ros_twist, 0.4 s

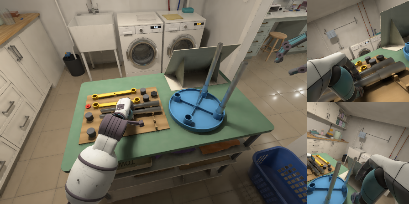R 698 -434 352, 11 38 -92, 75 57 33, 41, tips 21 27 153, 30 88 155, 6 89 154. L 668 175 41, 42 -8 -90, -88 -27 -39, 19, tips 21 -38 153, 30 -78 154, 6 -78 155. Base. Head 6 46. Camera 199 8 618, 69 7 -72, 10 -99 0

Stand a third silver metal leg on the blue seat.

right_twist: {linear: {x: 0.000, y: 0.000, z: 0.000}, angular: {x: 0.00, y: 0.00, z: 0.00}}
right_gripper: {position: 0.041}
right_thumb: {thumb_x: 0.000, thumb_y: 0.000, thumb_z: 0.000}
right_index: {index_x: 0.000, index_y: 0.000, index_z: 0.000}
right_middle: {middle_x: 0.000, middle_y: 0.000, middle_z: 0.000}
left_twist: {linear: {x: 0.000, y: 0.001, z: 0.098}, angular: {x: 0.00, y: 0.00, z: 0.00}}
left_gripper: {position: 0.003}
left_thumb: {thumb_x: 0.000, thumb_y: -0.017, thumb_z: -0.009}
left_index: {index_x: 0.000, index_y: 0.011, index_z: -0.007}
left_middle: {middle_x: 0.002, middle_y: 0.010, middle_z: -0.003}
cmd_vel: {linear: {x: 0.000, y: 0.000}, angular: {z: 0.000}}
head: {pan: 0.00, tilt: 0.00}
